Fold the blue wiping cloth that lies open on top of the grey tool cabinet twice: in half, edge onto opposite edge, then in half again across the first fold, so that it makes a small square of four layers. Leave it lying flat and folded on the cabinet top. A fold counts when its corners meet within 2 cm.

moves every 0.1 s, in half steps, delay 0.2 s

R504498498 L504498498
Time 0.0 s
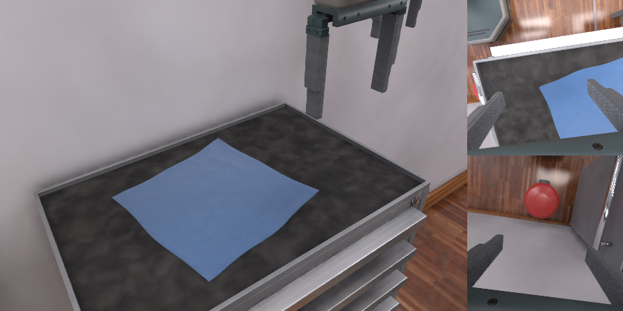C534 R598579507500600500417500445128e683520503 L537566384500600500416500445128e559505302

hold
L501498497
L496498495502498499500
L490500491503496501500
R504498500 L482500488504496500500e501508493
L477502486504494500500
L470502482504494500500
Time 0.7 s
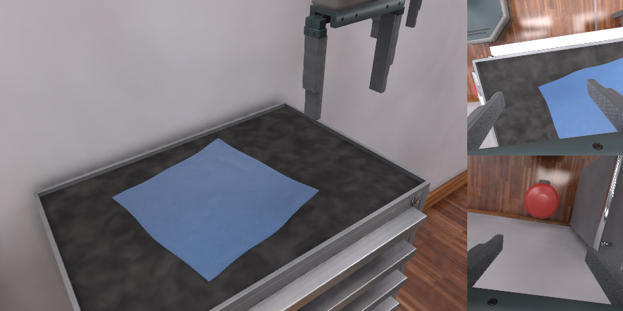C534 R598579507500600500417500445128e683520503 L536566383500600501417501444128e559506300

L465504480504492500500e500518489
L459508476506490499500e501520487
L456510474506490499500e501522487
L450514471508490499500e500530485
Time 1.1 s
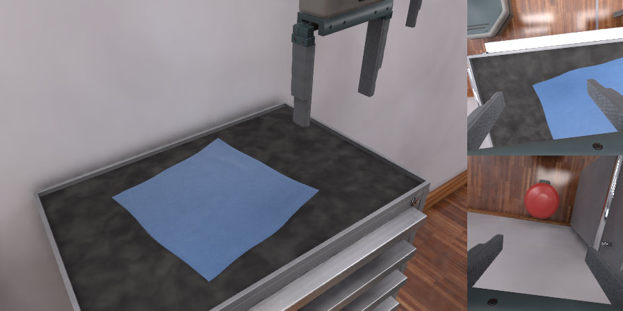C534 R598579507500600500417500445128e683520503 L530567380501600504419503441128e560509298

L447518469508488499500e498536486
L444522468508488499500e498538486
L444526468508488499500e495542489
R504498498 L444530468506490499500e491546495
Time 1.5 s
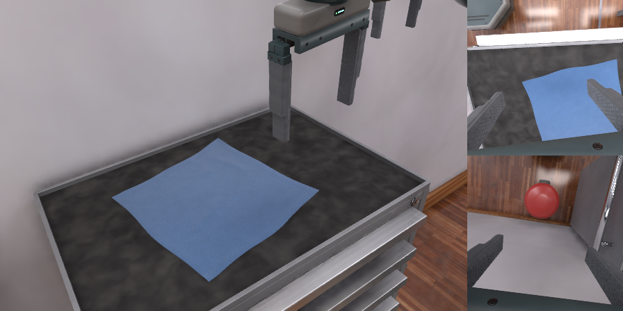C534 R598579507500600500417500445128e683520503 L521570376502600509423507436128e560515295

L444536466506490499500e491552495
L443540468505490498500e487556501
L443544470505490498500e486558504
L444548472504492498500e484558509
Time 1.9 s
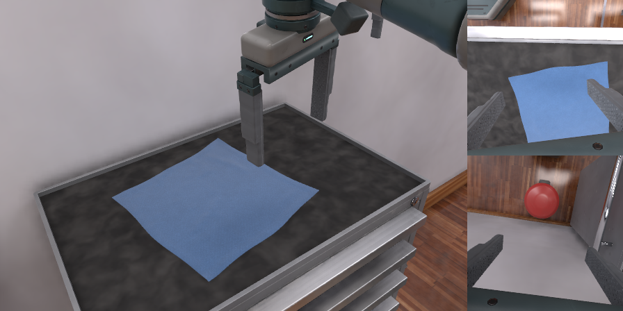C534 R598579507500600500417500445128e683520503 L511576371502599514428511432128e559522293

L446550476504494498500e485556511
L449550479504494498500e481554517
L451548482e477552523
L452548486500496500500e479546527
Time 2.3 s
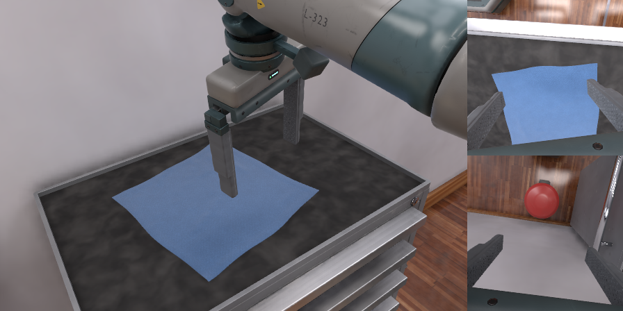C534 R598579507500600500417500445128e683520503 L501584366504598517431515429128e557530294

L454548490e476542530
L456546493498498501500
L456542495
L459536496496500502500e476534541
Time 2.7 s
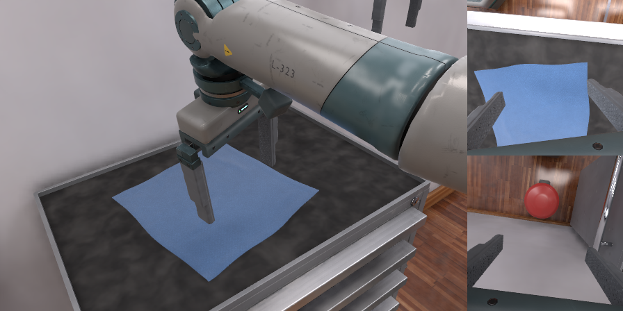C534 R598579507500600500417500445128e683520503 L493592364505598518433516428128e554537297

L462532497e476530541
Re490500493 L462526499495502502500e477518543
L464522498495502502500e478514540
L463516501493502505500e477510543
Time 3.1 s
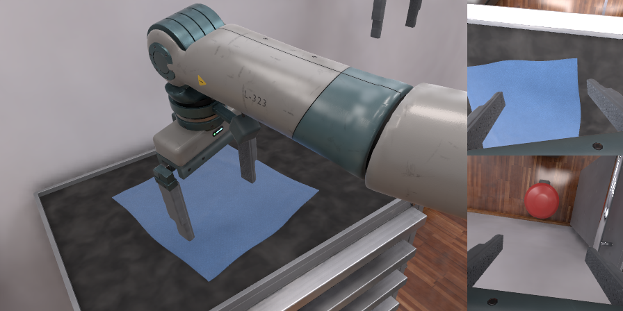C534 R598579507500600500417500445128e683519503 L486599363505599516433515428128e551541303

L461510500493502505500e476504545
Re493502494 L465506500493502505500e480500544
L471502498493502505500e483500536
L475500498493502505500e486500532
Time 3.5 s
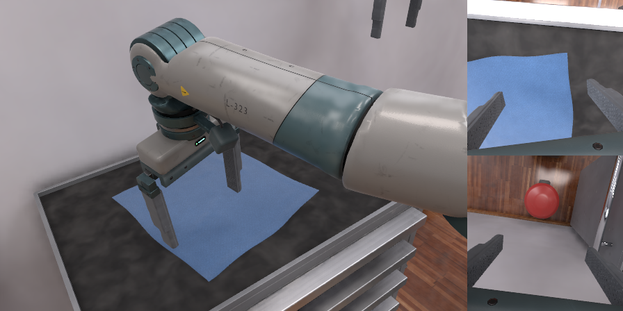C534 R598579507500600500417500445128e684519503 L479602363504599513432512428128e549542309

L479496496493502505500e485498531
L481494497e489498529
L483494496495502504500e488498527
L488494497e490498522
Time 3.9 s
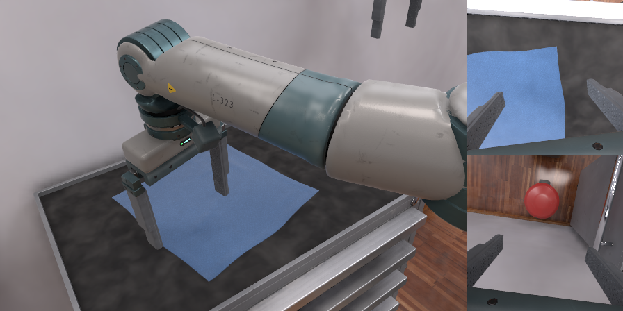C534 R598579507500600500417500445128e684519503 L475603363502600510431508428128e547541313

L492494497e492498517
L497496497498500501500e492498517
Le495498513
L502496499498500501500
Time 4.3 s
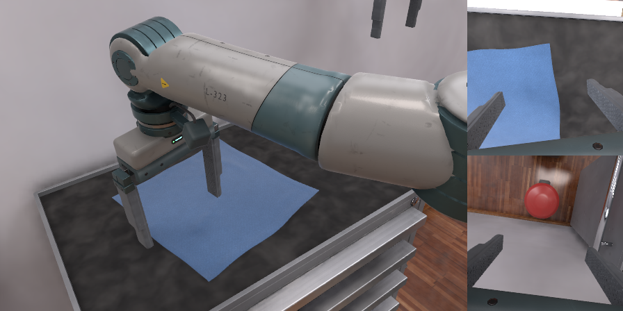C534 R598579507500600500417500445128e684519503 L472602363500600508430506429128e546541315

hold
hold
hold
hold
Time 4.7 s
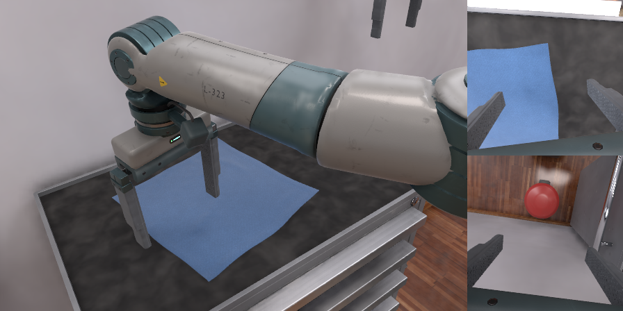C534 R598579507500600500417500445128e683519503 L472602363500600507430505429128e546540315

hold
L506496499
L508494499
hold
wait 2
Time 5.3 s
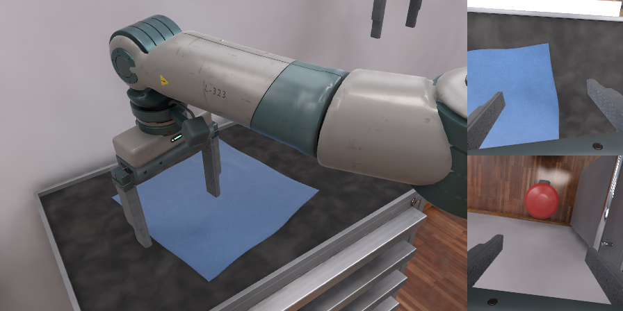C534 R598579507500600500417500445128e683519503 L472602363500600507430505429128e546540315

L498538495500498500460
L492576492501496502460
L490594491501496502460
L492584492501496502460
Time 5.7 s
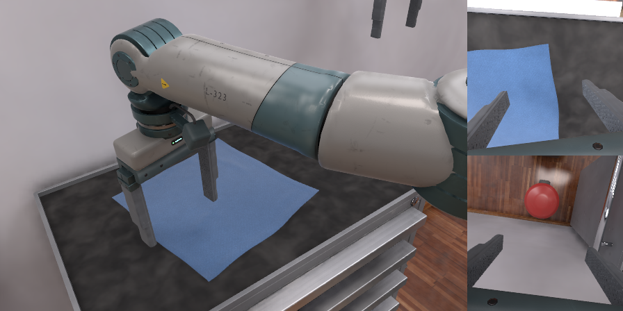C534 R598579507500600500417500445128e683519503 L472607362500600507431505428088e546542315

L498552496501498502460
L501524497500498500470
hold
hold
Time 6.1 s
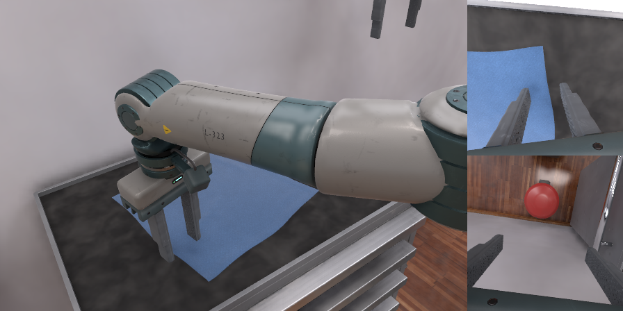C534 R598579507500600500417500445128e684519503 L470618361500600507432505427025e546544315

hold
hold
hold
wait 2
L504500500501500502500
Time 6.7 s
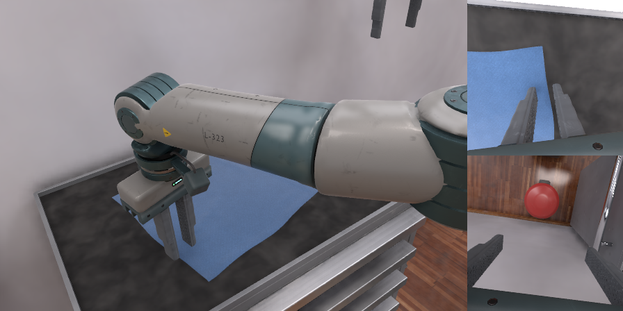C534 R598579507500600500417500445128e683519503 L470619361500600507432505427025e546544316

L504506500
L504510498
L504512498
L504512498
L504512500
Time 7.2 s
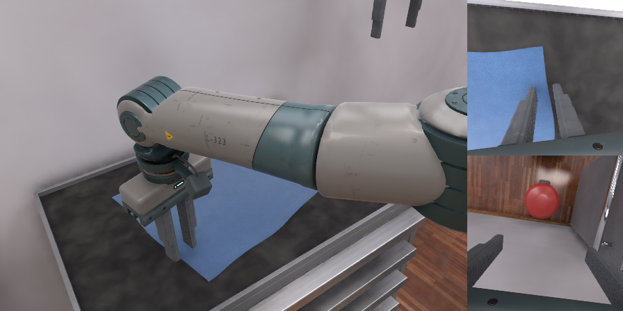C534 R598579507500600500417500445128e684519503 L470620361499600508432505427025e546545315

L503510501
L503510501
L502512499
L504512498
